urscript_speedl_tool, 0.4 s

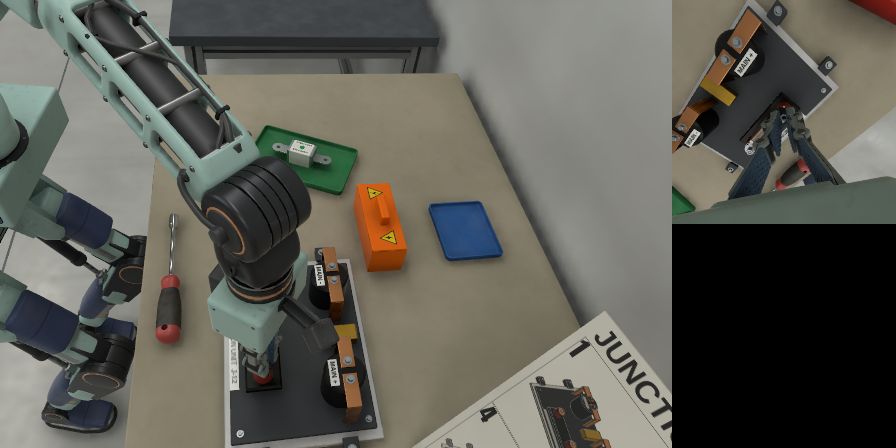R -35 598 273, 0 100 0, -43 0 -90, 9. Camera 674, 7 77 63, 100 -9 0

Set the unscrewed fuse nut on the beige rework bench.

speedl(in_tool([-0.001, 0.000, 0.001, 0.00, 0.00, -2.01]), a=5)
rq_move(254)
